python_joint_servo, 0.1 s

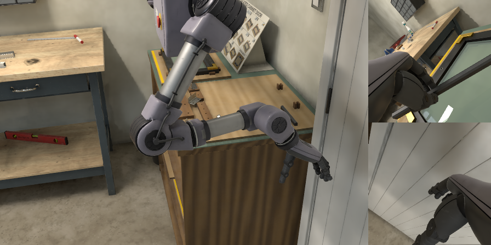R joints -42 14 136 0 -58 8, 257 -318 93, -1 -10 -100, 100 5 -2, 96, tips 15 -12 123, 26 105 124, 5 106 125, -16 106 122, -40 102 103. L joints -34 65 87 42 -100 152, 120 719 93, -21 11 -97, 84 -49 -24, 6, tips 15 -35 124, 21 -56 126, 5 -56 125, -12 -42 57, -28 -39 51. Torso joints 598. Base. Camera -215 -1199 843, 13 85 -51, 98 -18 -4
right.servo_j([-0.735, 0.248, 2.375, 0.002, -1.011, 0.146])
right.gripper.move(0.096)
right.move_thumb(0.015, -0.012, 0.123)
right.move_index(0.026, 0.105, 0.124)
right.move_middle(0.005, 0.106, 0.125)
right.move_ring(-0.016, 0.106, 0.122)
right.move_little(-0.040, 0.102, 0.103)
left.servo_j([-0.587, 1.134, 1.520, 0.726, -1.746, 2.652])
left.gripper.move(0.006)
left.move_thumb(0.015, -0.035, 0.124)
left.move_index(0.021, -0.056, 0.126)
left.move_middle(0.005, -0.056, 0.125)
left.move_ring(-0.012, -0.042, 0.057)
left.move_little(-0.028, -0.039, 0.051)
torso.move(0.598)
base.move(0.000, 0.000, 0.000)

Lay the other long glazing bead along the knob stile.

left.servo_j([-0.557, 1.166, 1.432, 0.872, -1.715, 2.704])
left.gripper.move(0.000)
left.move_thumb(0.018, -0.057, 0.116)
left.move_index(0.020, -0.042, 0.121)
left.move_middle(0.005, -0.047, 0.120)
left.move_ring(-0.011, -0.041, 0.057)
left.move_little(-0.027, -0.039, 0.051)
